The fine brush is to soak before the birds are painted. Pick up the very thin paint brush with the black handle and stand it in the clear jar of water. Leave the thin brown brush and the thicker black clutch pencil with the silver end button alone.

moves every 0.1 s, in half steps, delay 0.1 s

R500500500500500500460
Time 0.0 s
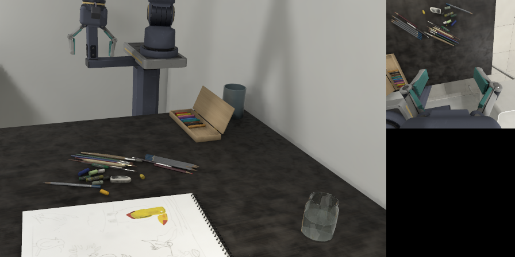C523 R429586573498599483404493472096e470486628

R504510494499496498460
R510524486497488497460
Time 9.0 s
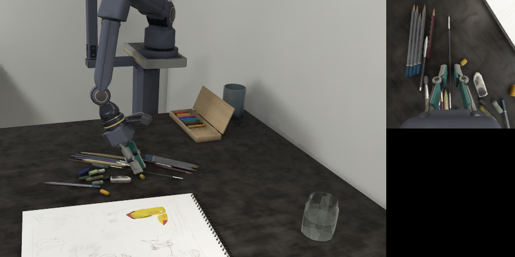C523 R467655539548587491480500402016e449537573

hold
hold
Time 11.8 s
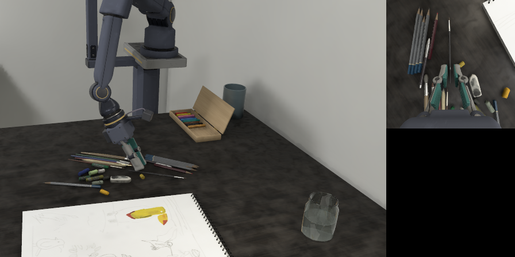C523 R468652538548587493486500401014e451535573

R503518501
R500508500500502500500
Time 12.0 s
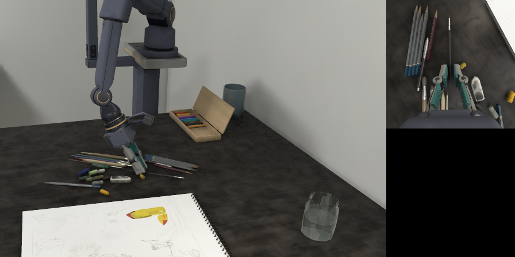C523 R469655538549587493486500401014e451537572

hold
hold
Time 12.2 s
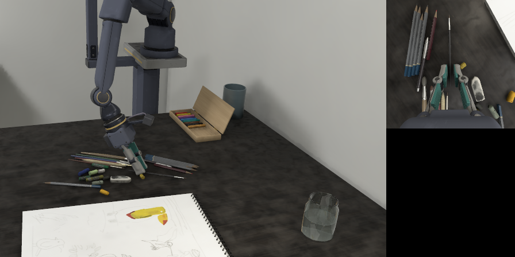C523 R469655538549587493486500401014e450537572

R500506500500500500493
R500506500500500500493
R500506500500500500493
hold
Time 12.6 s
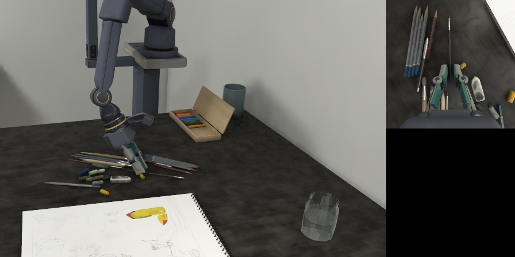C523 R469655538549587493486500401014e450538572

hold
R500506500501500502493
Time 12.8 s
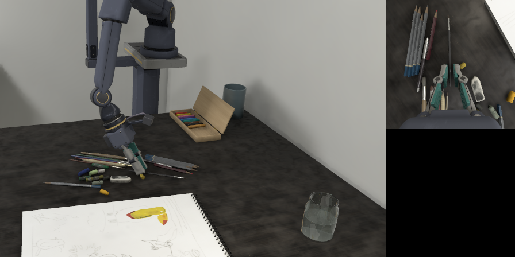C523 R469655538549587493486500401010e450538572

hold
hold
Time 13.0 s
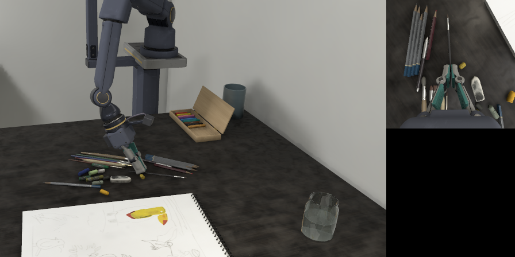C523 R469655538549587493486500401003e450538572

hold
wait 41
R502494499498500501500
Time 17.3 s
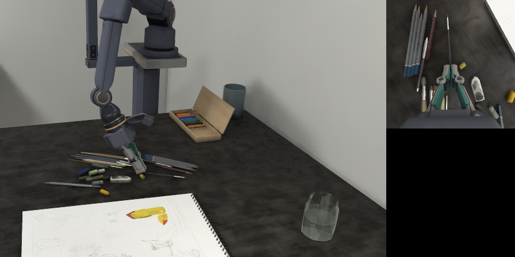C523 R469655538549587493486500401002e451538572

R504478499
R513460494495494504500
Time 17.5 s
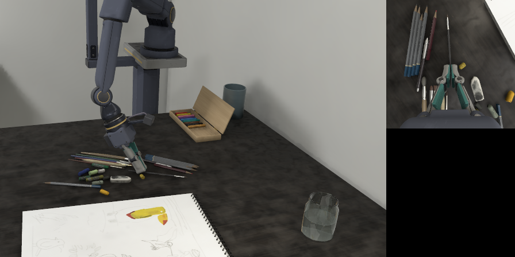C523 R469655538548587493486500401002e451537572

R527450485487488511500
R534454480485486511500
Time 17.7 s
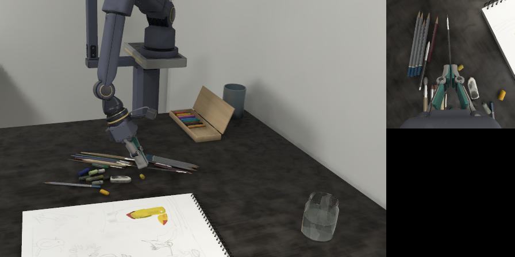C523 R471649537546588491489496401002e452533573

R527466485488490508500
R516480491493494504500
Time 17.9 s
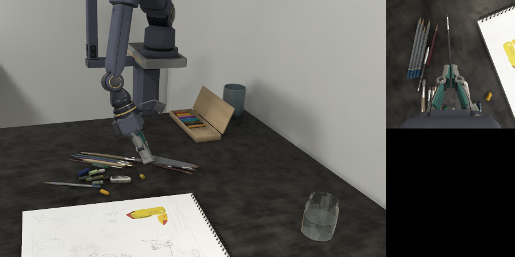C523 R474644535543589488494490401002e456528575

R505492496
hold
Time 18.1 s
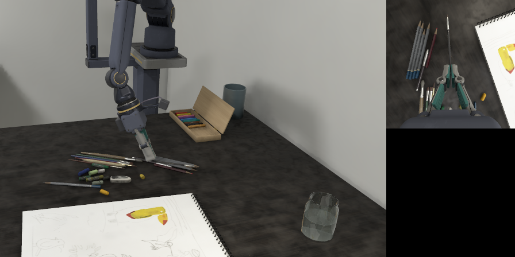C523 R475643534542590487496488401002e457525576

hold
R513490494495496504500
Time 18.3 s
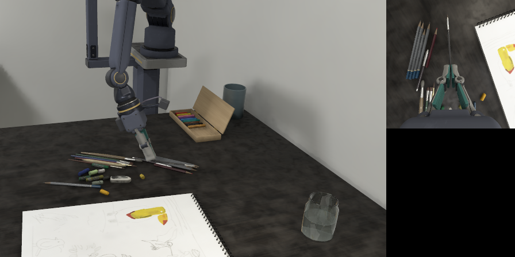C523 R475643534542590487496488401002e458525576

R529480484488490508500
R542468475484484514500
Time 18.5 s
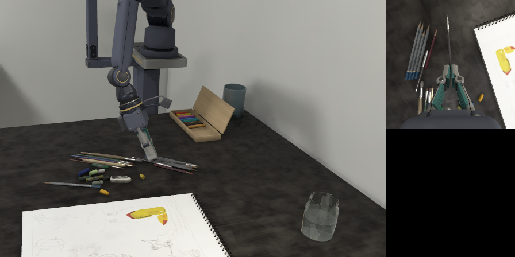C523 R478641533541590486499485401002e458524576

R551460470478480518500
R557458469477480518500
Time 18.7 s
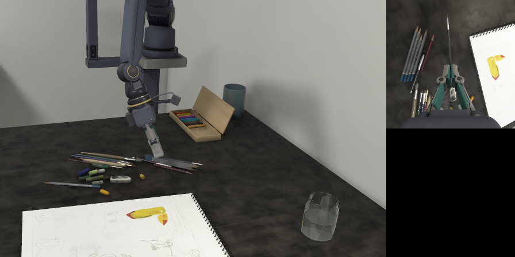C523 R483637530536591482507478403002e462521577

R558456466476480516500
R558456466476478516500
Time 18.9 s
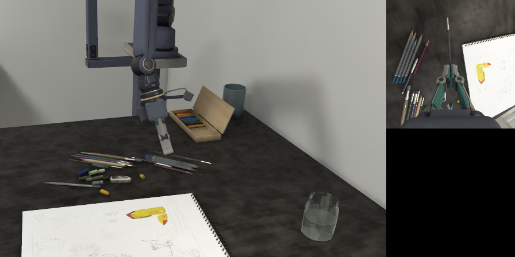C523 R489632527532592476516470406002e468518579

R558456466475478519500
R558456466475480519500
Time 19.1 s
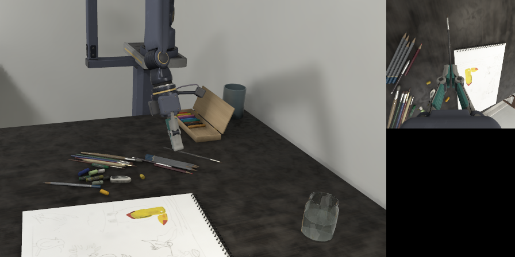C523 R495628523528591470526463411002e473515581

R558456466477480518500
R560456465476478516500
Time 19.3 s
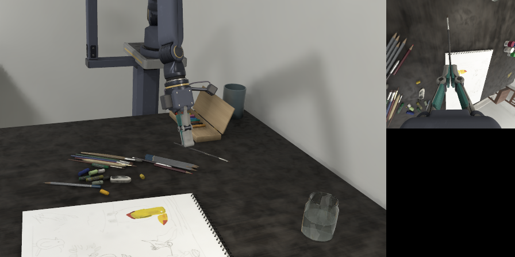C523 R502623519524590463536457417002e479512584

R561456467476478516500
R558456466475480519500
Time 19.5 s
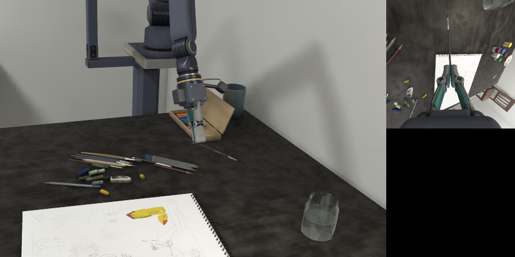C523 R509618515521588457545452425002e485511586

R560458465475480519500
R560462465477478518500
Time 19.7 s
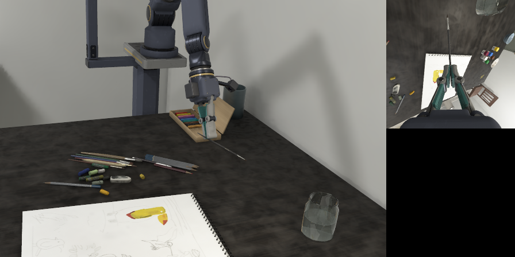C523 R515613512519585450555449434002e492510589

R560466465476478516500
R561470467474480517500
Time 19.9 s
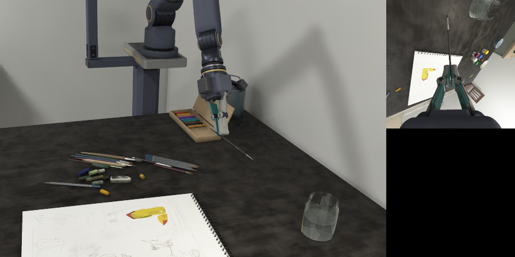C523 R522609508517581445564448443002e498510591

R560470465475480519500
R562474465477478518500
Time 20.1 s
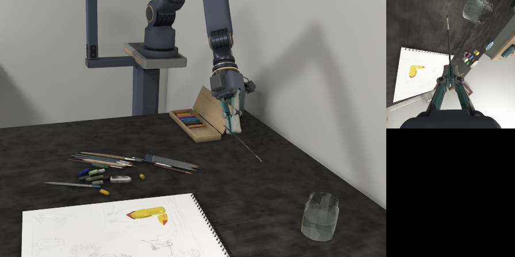C523 R529605504517577438571447454002e504511593

R562476465476478516500
R563480467474480517500
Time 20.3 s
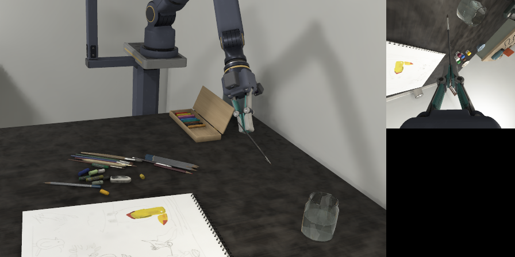C523 R536603500517572433578449465002e510514594

R563482467474480517500
R565486466475478519500
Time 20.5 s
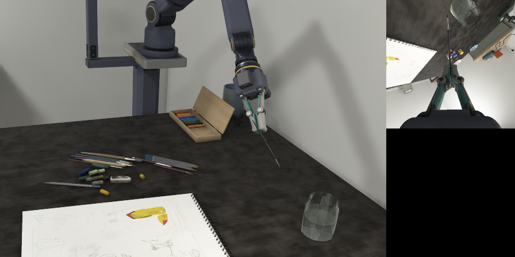C523 R541601497517568429583451473002e515517595

R564490464475478519500
R566492464476480516500
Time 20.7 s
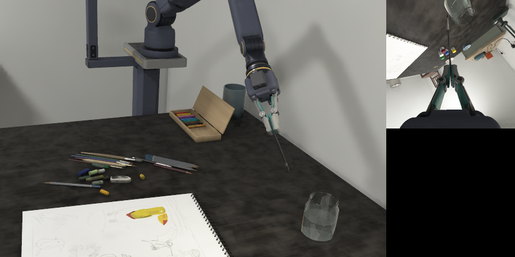C523 R550599492519561423589456488002e519521595

R564494464476480516500
R562494465476480516500
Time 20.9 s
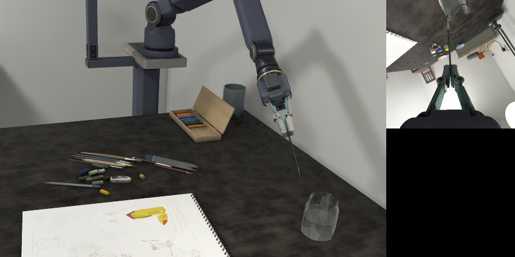C523 R557598488522555420592462499002e524527595

R559494468476480516500
R544496475481484513500
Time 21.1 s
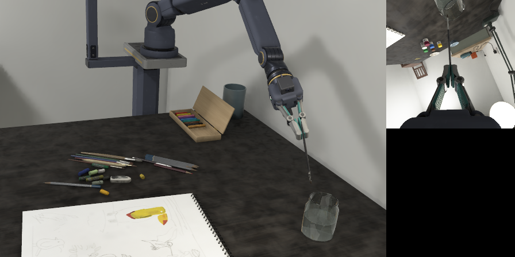C523 R564597484525549417594468509002e527533594

R529498484488490508500
R512500492
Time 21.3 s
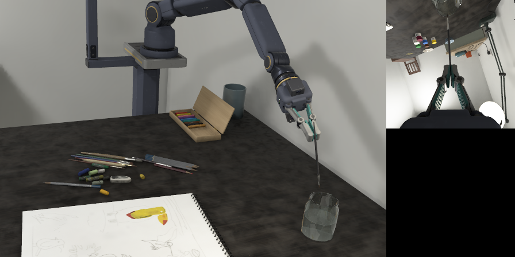C523 R569597482527545415595473516002e529538593

hold
hold
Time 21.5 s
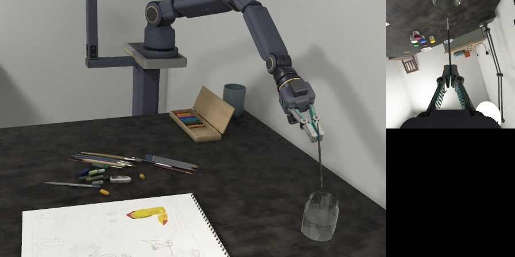C523 R570597481527544415595474517002e530540593

hold
R500500500
R500504500
R503522501501500497500
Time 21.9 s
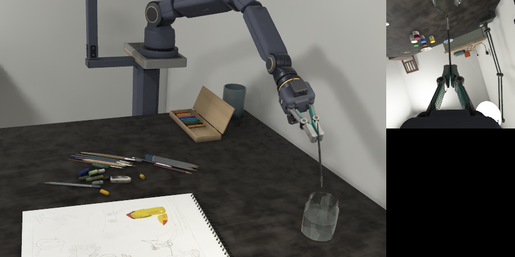C523 R570597481527544415595474517002e530540593

R504544501501502496500
R506566500501504491500
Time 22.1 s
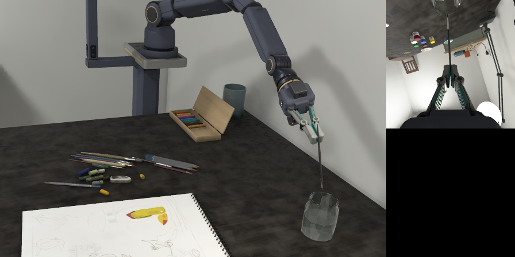C523 R570598481528544415595474517002e530541593

R509582501503506489500
R508586499503506489500
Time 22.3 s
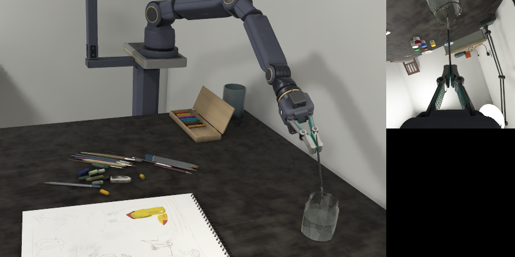C523 R571606481528544415594471515002e531546592

R509580501503504489500
R506560500501504491500
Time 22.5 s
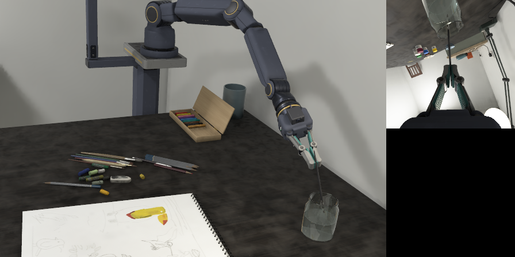C523 R572616481528544414593466513002e532554591

R504540501
R503528501501502497500
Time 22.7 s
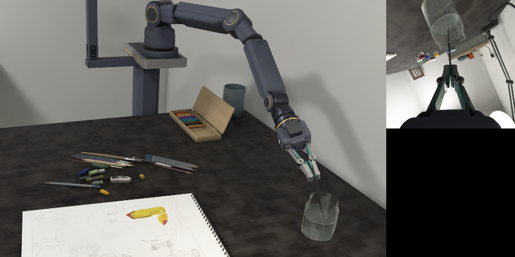C523 R572623481528543414592463511002e532561590

R503522501
R503512501501500497500
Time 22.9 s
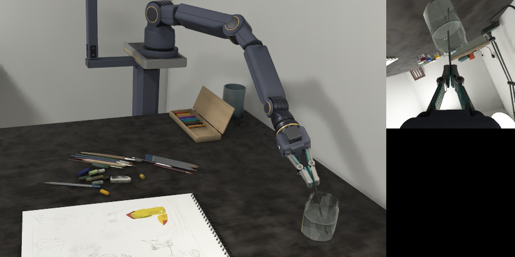C523 R572625482528543414592462511002e533564590

hold
hold
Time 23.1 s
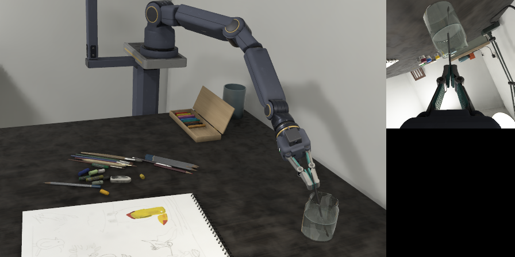C523 R573627481528543414591461510002e532565590

hold
R501504502501500502522
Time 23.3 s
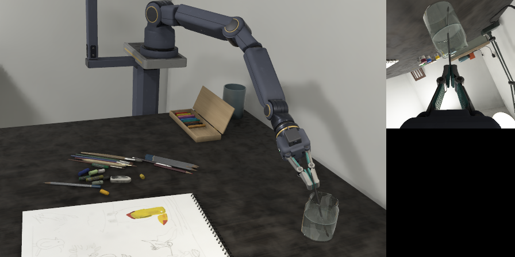C523 R573627481528543414591461510002e532565590

hold
hold
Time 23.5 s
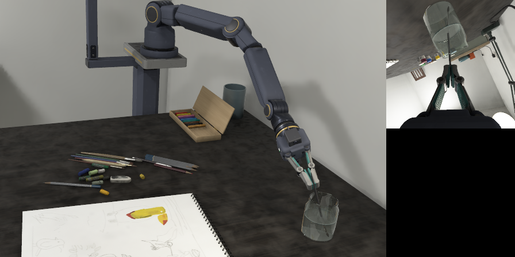C523 R573627482528543414592461510002e533565590

hold
R500504500
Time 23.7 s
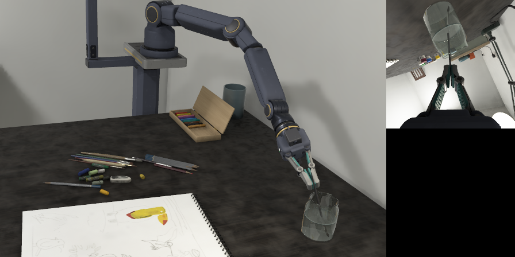C523 R573627482527543414592461510003e533566591

R499500498
hold
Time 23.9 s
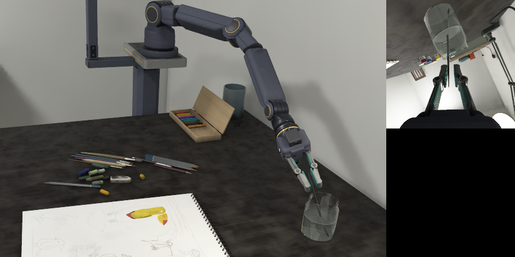C523 R573628482528543414592461510014e533566591

hold
R499498503500500500540
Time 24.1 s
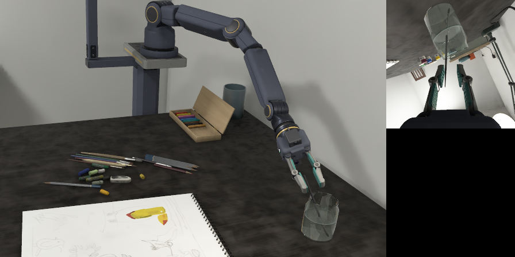C523 R573628482527543414592461510028e533566591

R493490517500500500540
R487480536500500500540
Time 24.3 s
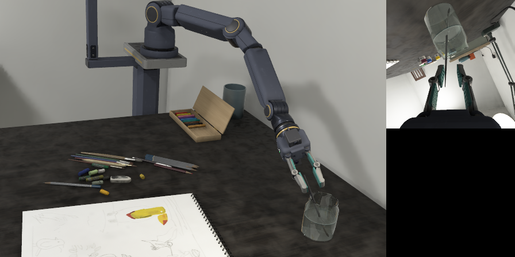C523 R573627482527543414592461510028e533565591

R483466556500500500540
R480454572500500500540
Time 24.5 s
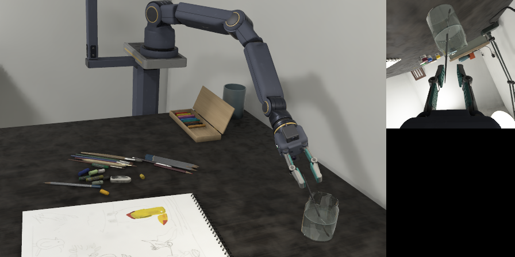C523 R571626484527543414592461510028e533558591

R478446575502500499540
R478444568502500499540
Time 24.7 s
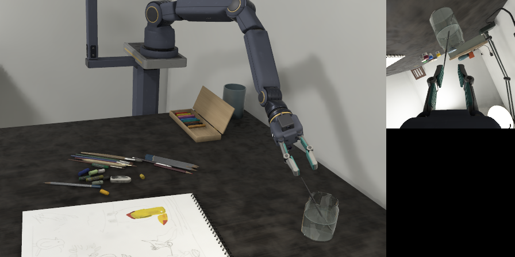C523 R569620493528543414592461510036e534546595

R483454550500500500540
R490470528500500500540
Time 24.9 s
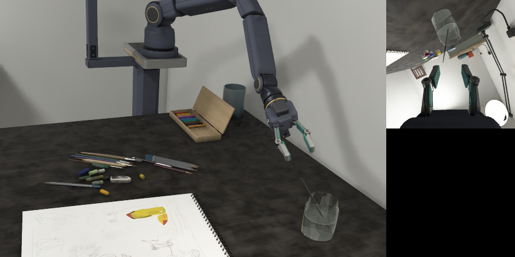C523 R567616499528543414591461510048e533536599

R496486512500502500534
hold
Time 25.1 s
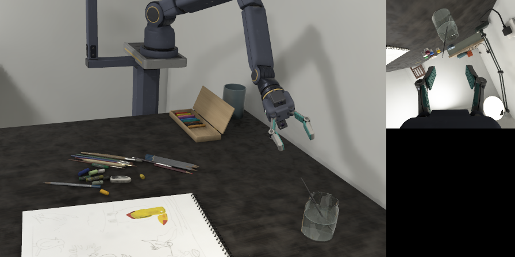C523 R565611504528543414591461511066e532531602

R498500501
hold
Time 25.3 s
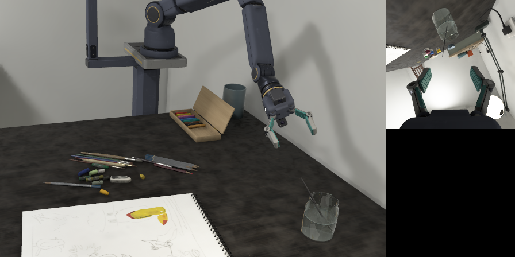C523 R565610505528543414591461510088e533531602

hold
hold
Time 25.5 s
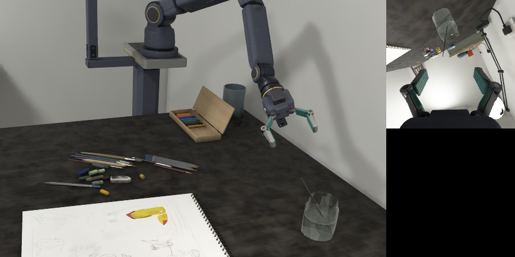C523 R565610505528543414591461510096e533531603

hold
hold
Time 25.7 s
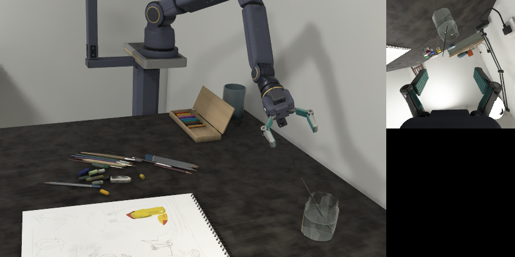C523 R565610505528543414591461510096e533531603

hold
hold
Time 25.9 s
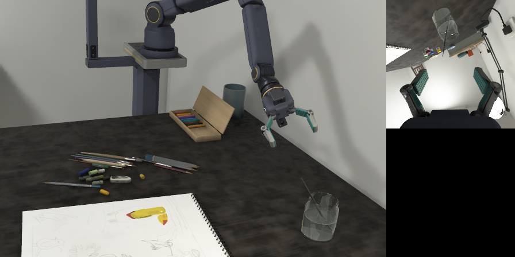C523 R565610505528543414591461510096e533531603

hold
hold
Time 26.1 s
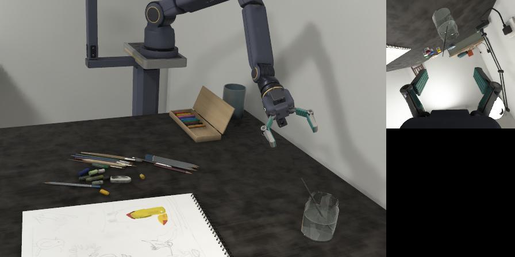C523 R565610505528543414591461510096e533531603

done
